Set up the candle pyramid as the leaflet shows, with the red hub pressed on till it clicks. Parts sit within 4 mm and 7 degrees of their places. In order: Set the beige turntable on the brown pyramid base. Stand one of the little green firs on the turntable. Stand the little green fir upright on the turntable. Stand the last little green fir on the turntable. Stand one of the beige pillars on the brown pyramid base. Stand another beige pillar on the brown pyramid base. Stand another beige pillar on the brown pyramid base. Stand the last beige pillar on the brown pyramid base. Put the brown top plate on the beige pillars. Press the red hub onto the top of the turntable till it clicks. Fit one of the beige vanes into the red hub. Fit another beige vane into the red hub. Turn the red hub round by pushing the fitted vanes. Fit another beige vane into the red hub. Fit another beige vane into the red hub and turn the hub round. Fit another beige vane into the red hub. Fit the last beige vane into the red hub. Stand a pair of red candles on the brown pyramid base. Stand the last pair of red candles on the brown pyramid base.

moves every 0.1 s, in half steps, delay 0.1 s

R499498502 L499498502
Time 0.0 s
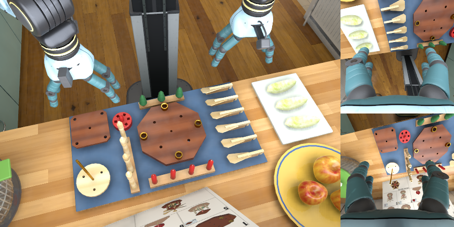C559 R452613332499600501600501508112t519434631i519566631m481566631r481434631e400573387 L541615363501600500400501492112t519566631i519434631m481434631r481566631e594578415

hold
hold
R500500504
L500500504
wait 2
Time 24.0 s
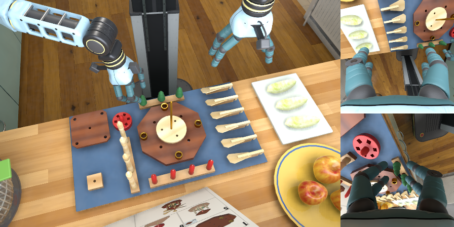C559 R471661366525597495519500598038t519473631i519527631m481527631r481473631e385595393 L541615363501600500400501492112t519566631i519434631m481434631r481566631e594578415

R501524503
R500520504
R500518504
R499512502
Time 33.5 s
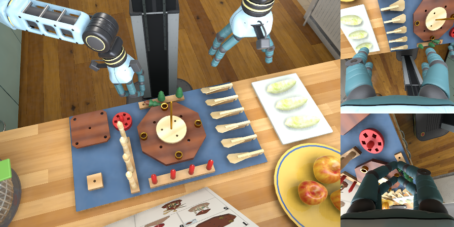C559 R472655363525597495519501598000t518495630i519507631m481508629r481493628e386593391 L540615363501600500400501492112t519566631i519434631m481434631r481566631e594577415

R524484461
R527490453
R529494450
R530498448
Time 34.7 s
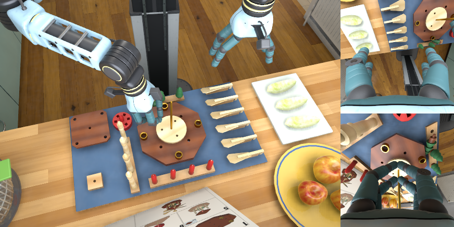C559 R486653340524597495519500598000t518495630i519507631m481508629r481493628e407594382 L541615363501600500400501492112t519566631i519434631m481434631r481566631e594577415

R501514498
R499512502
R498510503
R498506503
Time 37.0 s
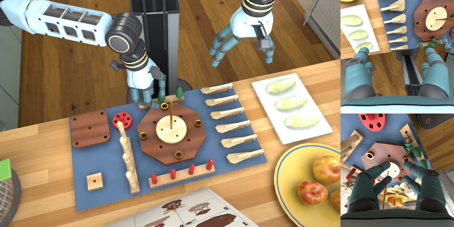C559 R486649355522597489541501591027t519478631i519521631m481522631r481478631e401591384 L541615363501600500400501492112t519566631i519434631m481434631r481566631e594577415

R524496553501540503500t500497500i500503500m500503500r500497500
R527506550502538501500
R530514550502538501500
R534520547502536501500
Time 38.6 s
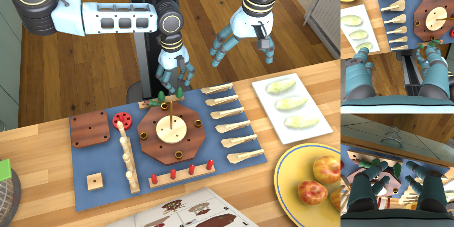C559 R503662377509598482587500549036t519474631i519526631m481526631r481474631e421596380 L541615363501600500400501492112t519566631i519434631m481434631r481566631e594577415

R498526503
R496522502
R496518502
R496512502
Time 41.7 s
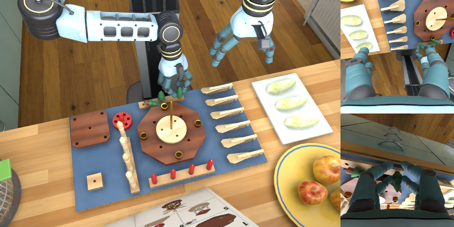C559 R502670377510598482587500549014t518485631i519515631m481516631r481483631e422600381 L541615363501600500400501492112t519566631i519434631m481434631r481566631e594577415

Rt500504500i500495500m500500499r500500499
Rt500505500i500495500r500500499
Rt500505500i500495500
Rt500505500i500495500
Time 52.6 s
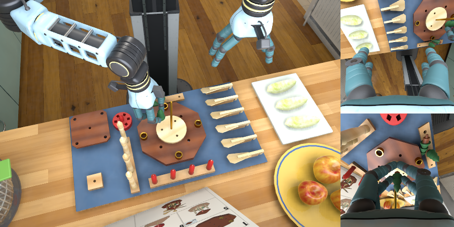C559 R486655343520598495525500597000t518494630i519506630m481515631r481485631e407594382 L541615363501600500400501492112t519566631i519434631m481434631r481566631e594577415

R499512483498490499500
R499514490
R498514496
R498514499
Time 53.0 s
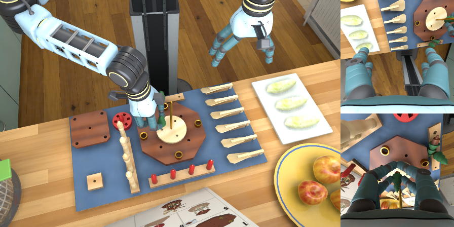C559 R486657339520598496519500598000t518494630i519506630m481515631r481485631e410595382 L541615363501600500400501492112t519566631i519434631m481434631r481566631e594577415

R499512502
R499510502
R498506503
R498504503
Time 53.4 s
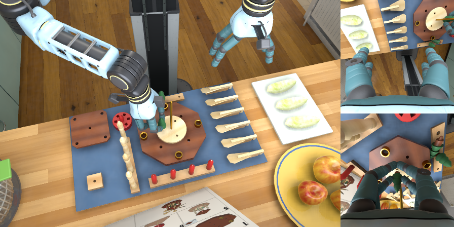C559 R486659339520598496519500598000t518494630i519506630m481515631r481485631e410596382 L541615363501600500400501492112t519566631i519434631m481434631r481566631e594577415

hold
hold
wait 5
R497502501
R497504501
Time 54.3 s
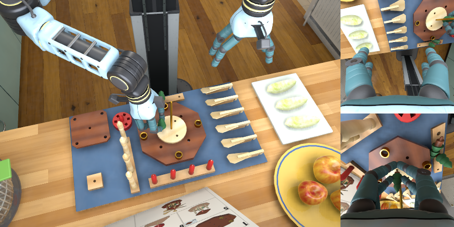C559 R486660339520598496519500598000t518494630i519506630m481515631r481485631e410597382 L541615363501600500400501492112t519566631i519434631m481434631r481566631e594577415

R497506501
R497506501
R499506502
R498506503
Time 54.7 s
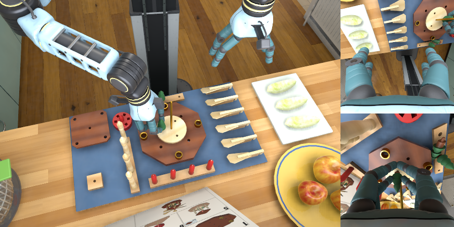C559 R486661339520598496519500598000t518494630i519506630m481515631r481485631e410597382 L541615363501600500400501492112t519566631i519434631m481434631r481566631e594577415

R498504503
R499504502
R499504502
R499504502
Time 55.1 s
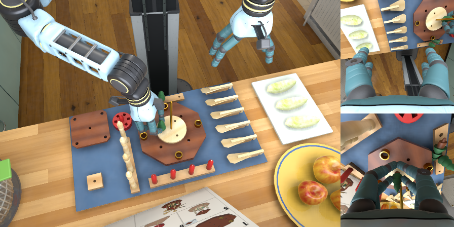C559 R486662339520598496519500598000t518494630i519506630m481515631r481485631e410598382 L541615363501600500400501492112t519566631i519434631m481434631r481566631e594577415

R498502503
hold
hold
hold
Rt500502498i500495497m500493497r500507497
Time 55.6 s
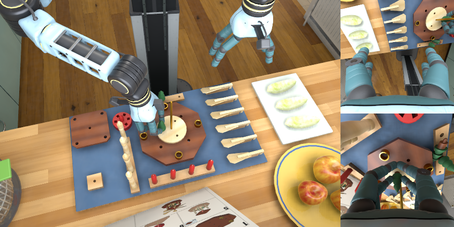C559 R486663339520598496519500598000t518494630i519506630m481515631r481485631e410598382 L541615363501600500400501492112t519566631i519434631m481434631r481566631e594577415

Rt500494500i500504500m500499499r500501499
Rt500485501i500515501m500507500r500493500
Rt500483501i500518501m500509500r500491500
Rt500487501m500510501r500490501
Rm500506500r500494500
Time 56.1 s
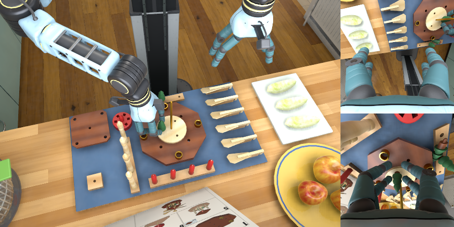C559 R486663339520598496519500598023t519480631i519519631m481521631r481479631e410598382 L541615363501600500400501492112t519566631i519434631m481434631r481566631e594577415

Rm500502500r500498500
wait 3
R498496503
R498494503
R495486504
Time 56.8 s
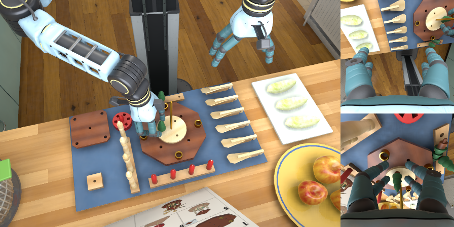C559 R486663339520598496519500598032t519476631i519524631m481525631r481475631e410598382 L541615363501600500400501492112t519566631i519434631m481434631r481566631e594577415

R492476505
R491468504
R489464503500498500500
R489462503
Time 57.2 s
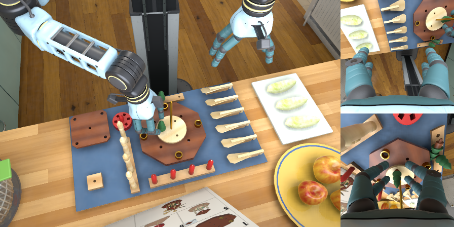C559 R485659339520598496519500598032t518476631i519524631m481525631r481475631e409596382 L541615363501600500400501492112t519566631i519434631m481434631r481566631e594577415

R489462503
R492468502
R493476503
R496486502
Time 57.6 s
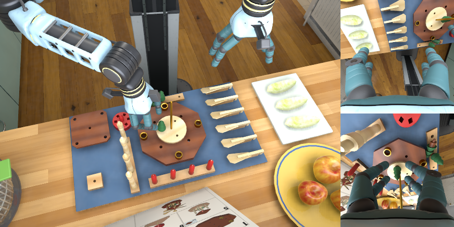C559 R484653340520598496518500598032t519476631i519524631m481525631r481475631e407594382 L541615363501600500400501492112t519566631i519434631m481434631r481566631e594577415

hold
R499496502
hold
hold
hold
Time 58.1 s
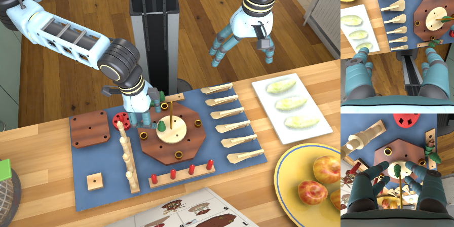C559 R483651339520598496518500598032t519476631i519524631m481525631r481475631e407593382 L541615363501600500400501492112t519566631i519434631m481434631r481566631e594577415

R496498507499500502500
R495498511500500504500e500490500
R489494521500500507500
R487492532501500510500
R482490543501498513500
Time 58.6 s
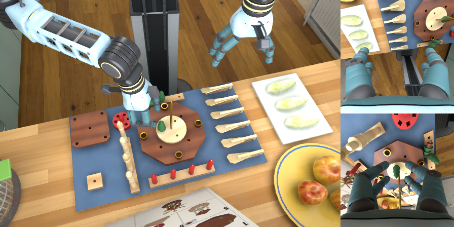C559 R482651341518598496518501598032t519476631i519524631m481525631r481475631e407592382 L541615363501600500400501492112t519566631i519434631m481434631r481566631e594577415

R478490550504498517500t500501500i500499500m500499500r500501500
R478494554504498519500t501500500i500500501
R479498555505498522500t500501500i500499500
R482504555504496524500t500504499i500494499m500494499r500506499
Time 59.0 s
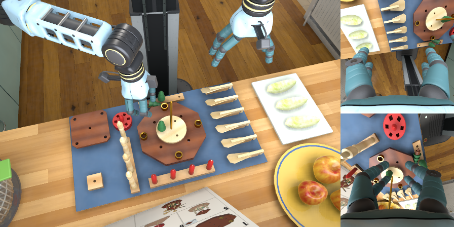C559 R479650349509600497517501598031t519476631i519524631m481524631r481476631e404589383 L541615363501600500400501492112t519566631i519434631m481434631r481566631e594577415

R484512551504496524500t500502500i500498500m500498500r500502500
R488518549505496527500t500503499i500495499m500496499r500504499
R490522546505496527500t500499500i500501500m500501500r500499500
R491526541504496524500t500503499i500495499m500496499r500504499
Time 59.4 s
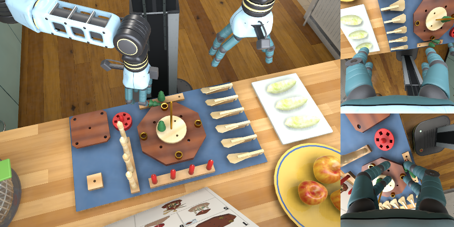C559 R476651358495600499515502599026t519479631i519521631m481521630r481479630e406588382 L541615363501600500400501492112t519566631i519434631m481434631r481566631e594577415

R492526535503496521500t500499501i500501501m500501501r500499501
R492528528504498517500t500502500i500495499m500496500r500504500
R494528520501498513500t500505499i500492498m500492498r500508498
R496528514t500500501i500501500m500501500r500500501
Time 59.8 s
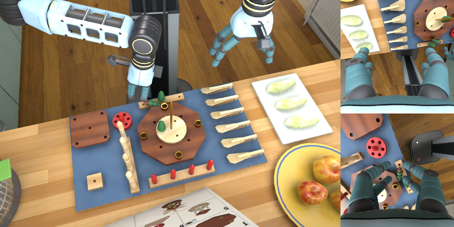C559 R474656364482598501513501599024t519479631i519519631m481520631r481480631e411589381 L541615363501600500400501492112t519566631i519434631m481434631r481566631e594577415

R497526508t500499501i500504501m500503501
R498526503502500501500
R497526501
R499526502
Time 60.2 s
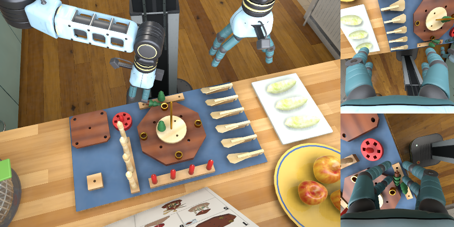C559 R474661365479598502512501599023t519480631i519519631m481520631r481481631e412591381 L541615363501600500400501492112t519566631i519434631m481434631r481566631e594577415

R501526503r500499500
R501522503
R499518502
R499512502
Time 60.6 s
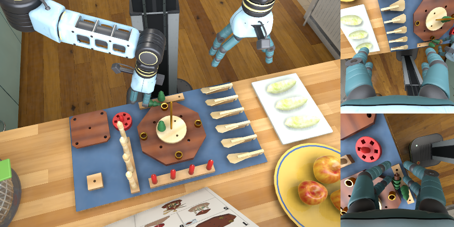C559 R474666365478598502512501599024t519480631i519520631m481521631r481480631e413593381 L541615363501600500400501492112t519566631i519434631m481434631r481566631e594577415

R498508503
hold
hold
hold
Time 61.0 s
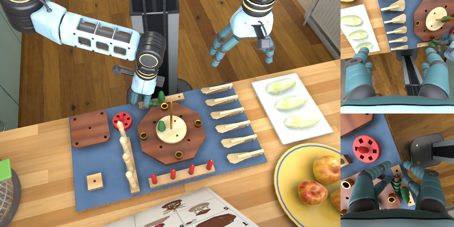C559 R474667365478598502512501599024t519480631i519520631m481521631r481480631e414594381 L541615363501600500400501492112t519566631i519434631m481434631r481566631e594577415

R499500502
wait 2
R499500502
R497502501i500499500m500499500r500501500
R499506502
R499508502t500501500
R501510503
